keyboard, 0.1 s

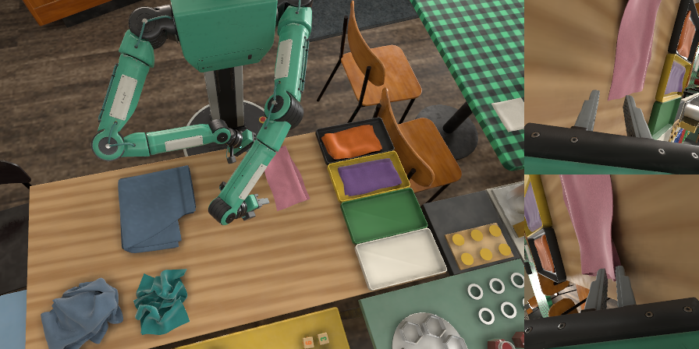R 33 1259 661, 72 69 -3, -68 71 -17, 12. L 39 1234 437, 62 69 37, 69 -71 17, 34. Base. Camera 1293, 3 91 41, 100 -3 0

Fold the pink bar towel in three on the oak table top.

R> x1
